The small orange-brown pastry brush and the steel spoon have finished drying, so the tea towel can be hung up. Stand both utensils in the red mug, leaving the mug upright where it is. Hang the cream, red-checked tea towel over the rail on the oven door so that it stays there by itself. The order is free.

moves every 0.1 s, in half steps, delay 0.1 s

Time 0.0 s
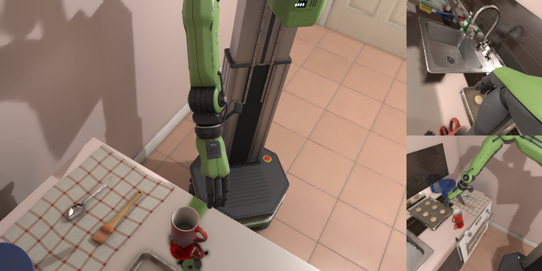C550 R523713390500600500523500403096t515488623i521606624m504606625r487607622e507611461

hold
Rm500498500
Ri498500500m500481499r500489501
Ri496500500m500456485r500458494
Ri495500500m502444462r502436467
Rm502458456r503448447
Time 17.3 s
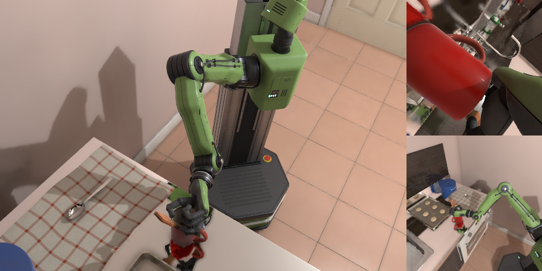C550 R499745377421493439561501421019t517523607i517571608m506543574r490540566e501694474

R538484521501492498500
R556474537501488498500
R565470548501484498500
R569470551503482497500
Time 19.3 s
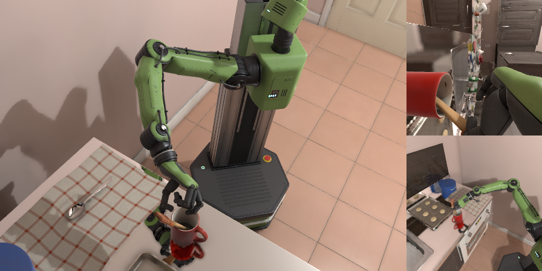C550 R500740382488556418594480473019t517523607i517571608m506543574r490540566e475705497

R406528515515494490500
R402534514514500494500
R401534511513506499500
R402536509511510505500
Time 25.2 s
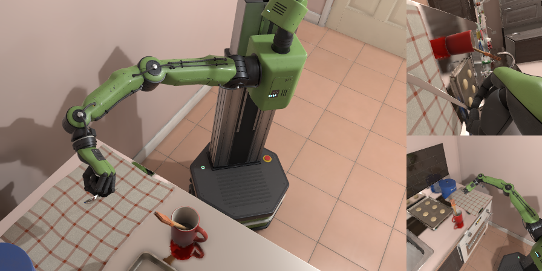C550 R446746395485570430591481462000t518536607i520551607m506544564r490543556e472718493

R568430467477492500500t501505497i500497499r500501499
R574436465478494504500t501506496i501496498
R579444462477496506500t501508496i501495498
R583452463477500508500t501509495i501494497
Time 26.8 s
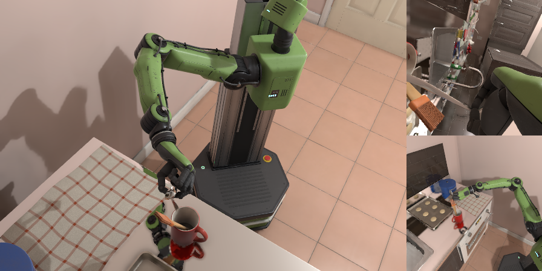C550 R497717380476531408594483470000t517537607i519550608m506545563r490544555e474702502

R503538505501498488500
R503552505501496488500
R503556505501496490500
R505554505500494494500
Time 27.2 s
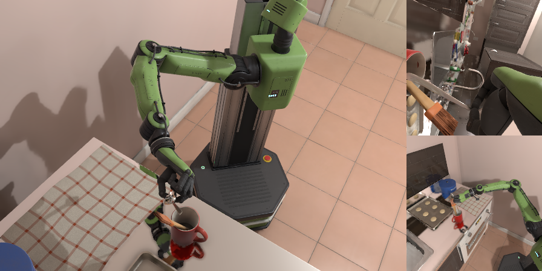C550 R497726381480533408593476472000t517537607i519550608m506545563r490544555e471709502

R505552505499494496500
R507550506501492498500
R507550504501492498500
R509546505499494498500
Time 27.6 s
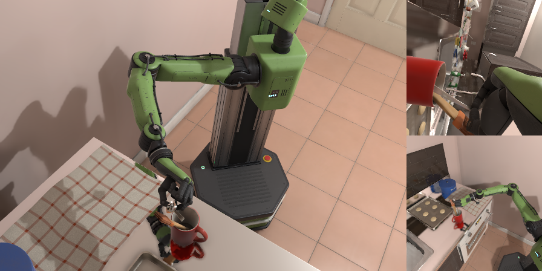C550 R498737382486533407594474477000t517537607i519550608m506545563r490544555e467721502

R509540505499494498500
R505522504
hold
R502500501
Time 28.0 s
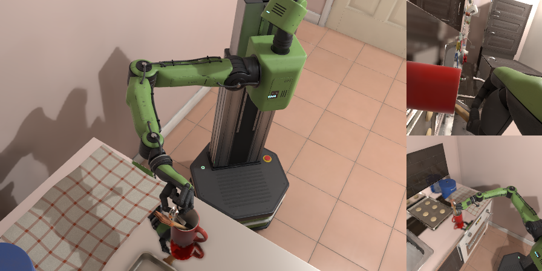C550 R500744382489533406594472480000t517537607i519550608m506545563r490544555e465729502

hold
R500500500t501506497i500498499
Rt500502499i500499500
Rt500499500i500501500
Rt500498500i499502501
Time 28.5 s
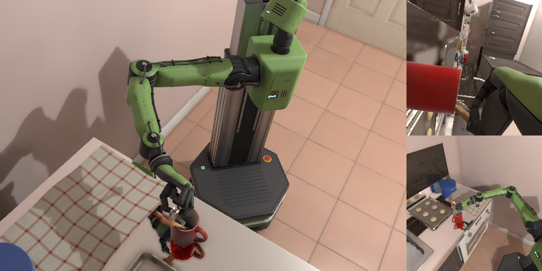C550 R500744382490533406594472480000t517537607i519550608m506545563r490544555e465729502

Rt500497499i499503500
Rt500495501i499504500
Rt500488499i498516499m500498503r500498504
Rt500490500i498519498m500499503r500499505
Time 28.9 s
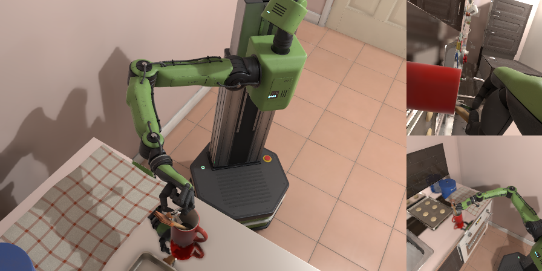C550 R500744382489533406594472480002t517532607i519554608m506545563r490544555e465729502

Rt500494500i498516499m500499508r500499505
Rt500501500i499504500m500499507r500499506
Ri500498501m500500506
Rm500500504r500499504
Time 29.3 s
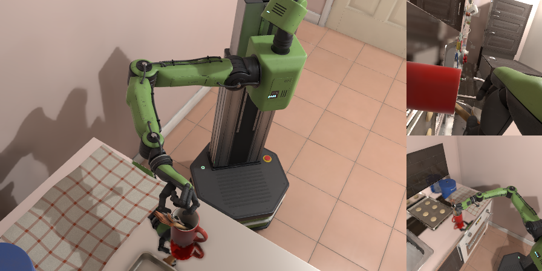C550 R500744382489533406594472480017t517525607i517571607m506543571r490541563e465729502

Ri500498500
Ri500499500r500499502
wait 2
R503498505501494498500
R507496510503486497500
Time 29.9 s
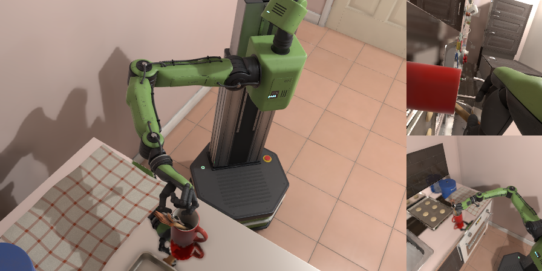C550 R500744382489533406594472480014t517527607i517568608m506543574r490540566e465729502

R508494517505478495500
R507492525508470494500
R507492533508466494500
R504492538510466494500
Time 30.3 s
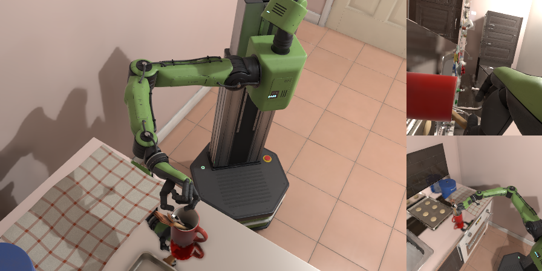C550 R502743386505536407595469494014t517526607i517568608m506543574r490540566e465729502

R500494544510466494500
R500494546509468496500
R497494539509474496500
R498496530507482498500
